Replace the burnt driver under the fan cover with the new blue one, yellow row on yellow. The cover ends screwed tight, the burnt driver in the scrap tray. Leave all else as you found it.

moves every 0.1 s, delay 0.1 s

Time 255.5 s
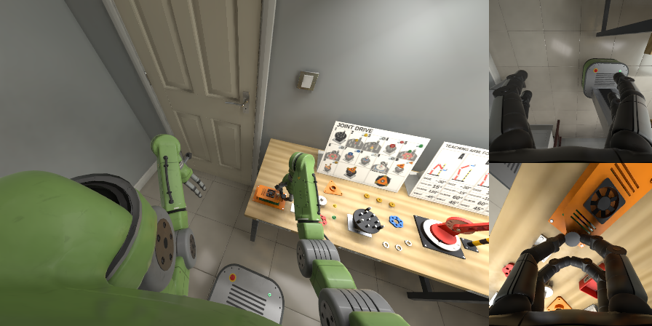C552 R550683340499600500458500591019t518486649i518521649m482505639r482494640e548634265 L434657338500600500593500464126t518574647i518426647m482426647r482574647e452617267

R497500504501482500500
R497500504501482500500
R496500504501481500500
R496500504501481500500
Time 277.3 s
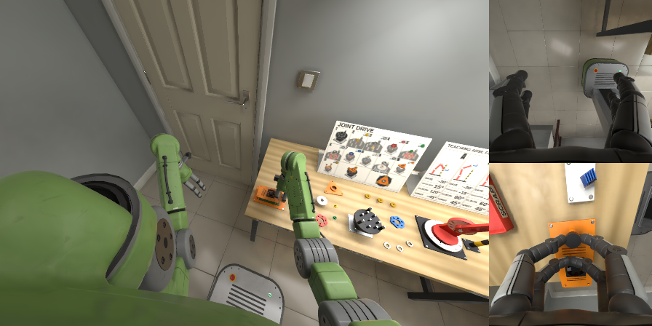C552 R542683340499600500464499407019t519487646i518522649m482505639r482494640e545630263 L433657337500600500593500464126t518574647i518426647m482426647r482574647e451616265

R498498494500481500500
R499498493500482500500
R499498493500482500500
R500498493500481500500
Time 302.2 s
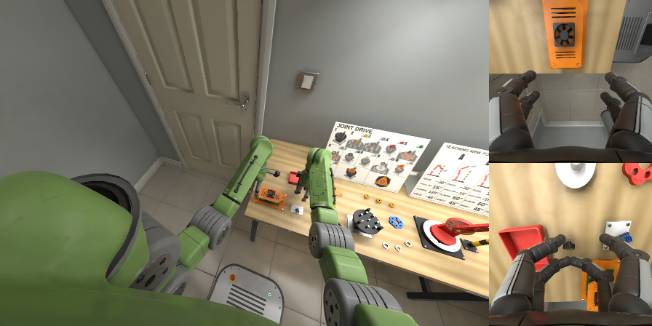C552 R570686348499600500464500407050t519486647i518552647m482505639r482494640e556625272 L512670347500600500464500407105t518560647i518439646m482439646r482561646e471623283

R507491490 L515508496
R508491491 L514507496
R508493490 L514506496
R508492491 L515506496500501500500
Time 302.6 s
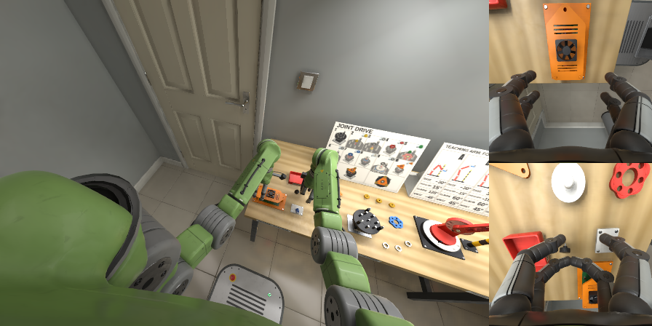C552 R574683344499600500464500407050t519486647i518552647m482505639r482494640e557626269 L519673345500600500464500407105t518560647i518439646m482439646r482561646e474623284

R509491491 L516506496
R509491491 L515506496e508504503
R508492492 L513505497
R504494495 L508503498
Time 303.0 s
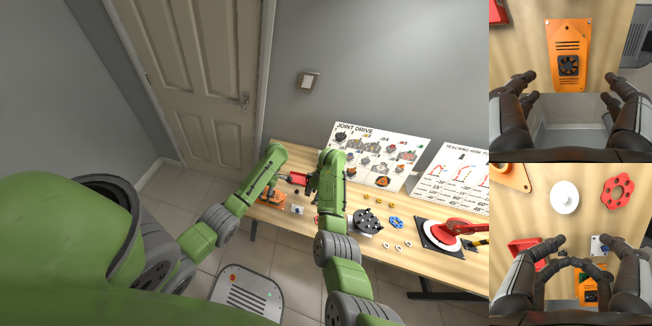C552 R578679341499600500464500407050t519486647i518552647m482505639r482494640e558626266 L525675344499600500463500407105t518560647i518439646m482439646r482561646e477623285

L502500499
hold
hold
hold
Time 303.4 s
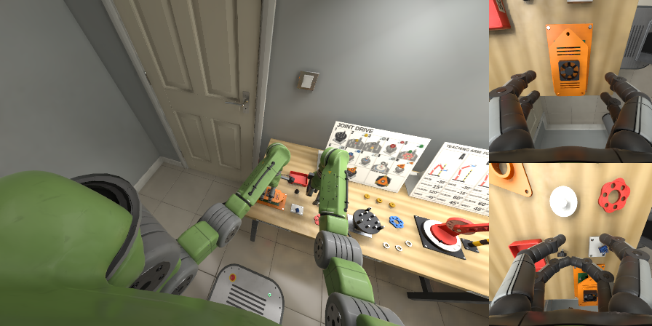C552 R578678340499600500464500407050t519486647i518552647m482505639r482494640e558626266 L527676344500600500463500407105t518560647i518439646m482439646r482561646e478623285

hold
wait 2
Re500495501 L501504499500499500500t500494500i500506500m500506500r500494500e501497501
L503508499500498500500
L505510499500498499500t500497500i500501500m500501500r500499500
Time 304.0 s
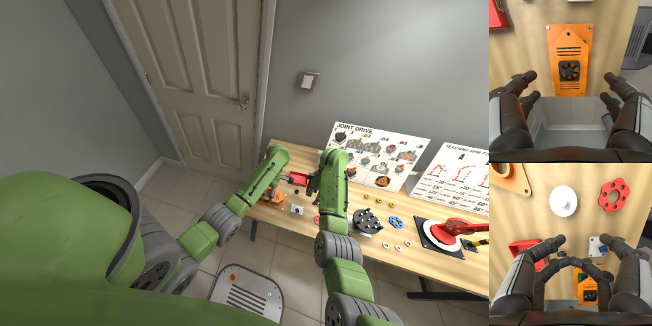C552 R578679340499600500464500407050t519486647i518552647m482505639r482494640e558626266 L527678344500600500464500407099t518557647i518442646m482442646r482558646e478624285

R499500499 L505511498500498499500t500493500i500510501m500510501r500490501
L504510499500497500500t500502500i500502500m500502500r500498500
L503510498500497500500t500500501i500506500m500506500r500494500
L502508499t500502500i500497500m500497500r500503500
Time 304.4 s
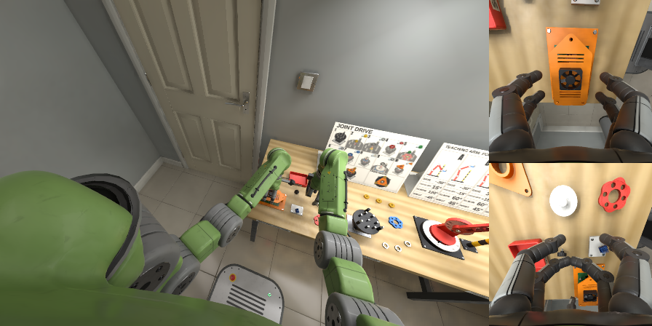C552 R578679340499600500464500407050t519486647i518552647m482505639r482494640e558626266 L529683344500600500468500405090t518554647i518448647m482448647r482552647e479625285

L500507498
L499506499
L499506499
L500506500
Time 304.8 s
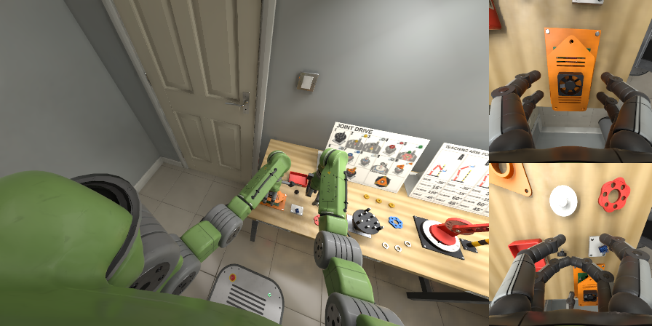C552 R578679340499600500464500407050t519486647i518552647m482505639r482494640e558626266 L530686344500600500468500405093t518555647i518446647m482446647r482554647e479626285

L500506499
L500504499
hold
hold
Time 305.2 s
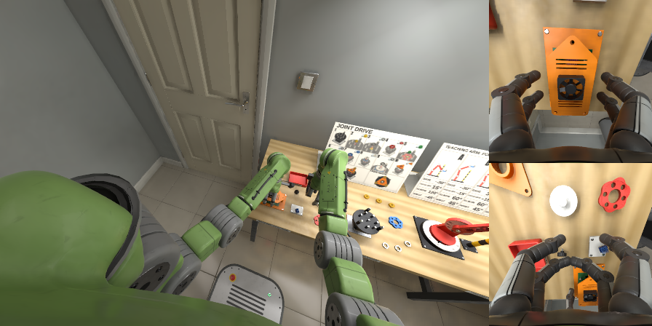C552 R578679340499600500464500407050t519486647i518552647m482505639r482494640e558626266 L530689344500600500468500405093t518555647i518446647m482446647r482554647e479626285

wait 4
Lt500493500i500504500m500504500r500496500
hold
Li500504500m500504500r500496500
Lt500499500i500504500m500504500r500496500
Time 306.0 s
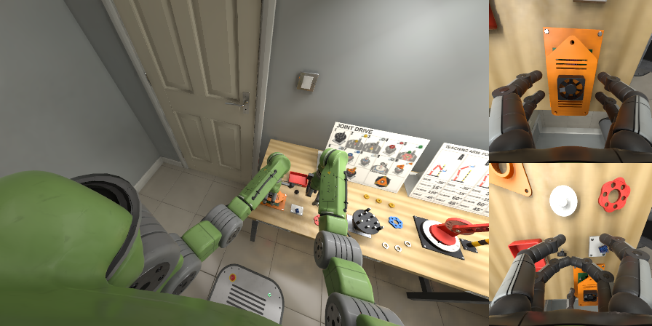C552 R578679340499600500464500407050t519486647i518552647m482505639r482494640e558626266 L530689344500600500468500405084t518549647i518449647m482449647r482551647e479627285

Li500504500m500504500r500496500
Lt500499500i500504500m500504500r500496500
Lt500498500i500504500m500504500r500496500
Lt500497500i500504500m500504500r500496500
Lt500497500i500504500m500504500r500496500
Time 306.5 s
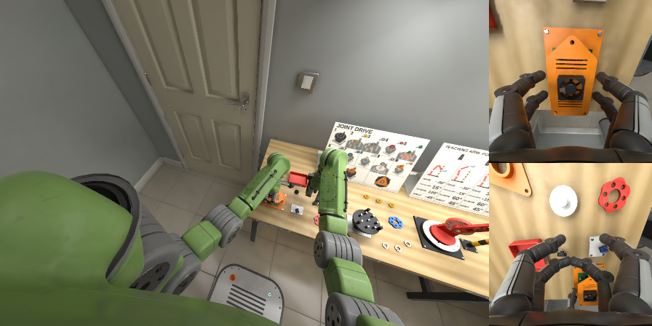C552 R578679340499600500464500407050t519486647i518552647m482505639r482494640e558626266 L530689344500600500468500405077t518547647i518454647m482454647r482546647e479627285

Lt500497500i500505500m500505500r500495500
Lt500497500i500505500m500505500r500495500
Lt500496500i500505500m500500499r500501500
Lt500499500i500501500m500501500r500499500
Lt500495499i500509499m500509499r500490499
Lt500489499i500517498m500518498r500481498
Lt500485498i500522496m500523496r500477496
hold
